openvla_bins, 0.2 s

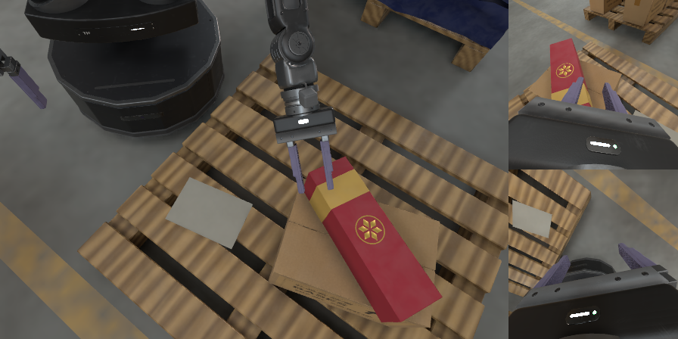R -494 -132 643, -2 44 90, -99 13 -9, 110. L 121 29 633, 20 95 23, -96 15 25, 45. Camera 1050, 2 -44 -90

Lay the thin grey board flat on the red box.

128 128 128 128 128 128 255 116 131 140 127 147 138 89
